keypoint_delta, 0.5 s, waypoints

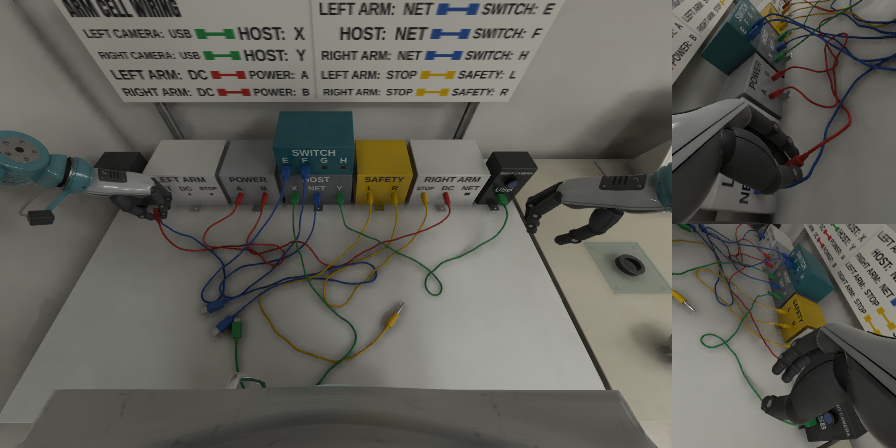R 359 373 245, 0 100 0, -77 0 64, 28, tips 16 25 124, 24 68 125, 7 69 125. L -401 472 357, -1 100 3, -88 0 -48, 8, tips 15 -33 124, 23 -56 126, 6 -56 125. Base. Head 0 55. Camera 547, 0 82 57, 100 0 0

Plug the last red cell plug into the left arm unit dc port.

R500500500497500503504500497t500500500i500500500m500500500 L531515527508501517500501491t503477491i498511495m499510495 B500500500
